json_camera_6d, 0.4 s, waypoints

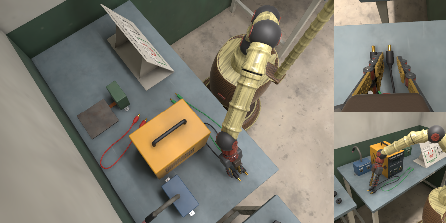R 317 282 1236, 30 61 74, -80 58 -15, 31. Base. Camera 2136, -4 -34 -94
{"arm": {"position": [0.317, 0.282, 1.236], "rotation": [0.520, 0.541, -0.660, -0.798, 0.583, -0.152], "gripper": 0.031}, "base": [0.000, 0.000, 0.000]}

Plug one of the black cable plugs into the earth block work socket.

{"arm": {"position": [0.318, 0.289, 1.256], "rotation": [0.520, 0.541, -0.660, -0.798, 0.583, -0.152], "gripper": 0.031}, "base": [0.000, 0.000, 0.000]}
